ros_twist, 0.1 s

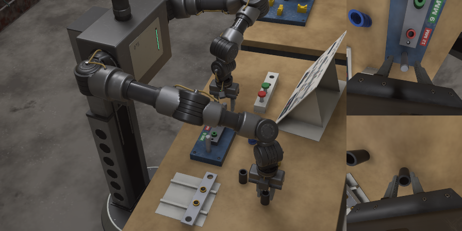R 690 -223 51, 0 0 -100, 100 8 0, 31. L 399 108 90, 0 0 -100, -100 -8 0, 56. Base. Camera 967 -1171 1304, -41 63 -66, 88 47 -10

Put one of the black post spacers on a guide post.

right_twist: {linear: {x: -0.096, y: 0.047, z: 0.141}, angular: {x: 0.00, y: 0.00, z: 0.00}}
right_gripper: {position: 0.027}
left_twist: {linear: {x: 0.017, y: -0.002, z: 0.103}, angular: {x: -0.05, y: -0.01, z: 0.00}}
left_gripper: {position: 0.056}
cmd_vel: {linear: {x: 0.000, y: 0.000}, angular: {z: 0.00}}
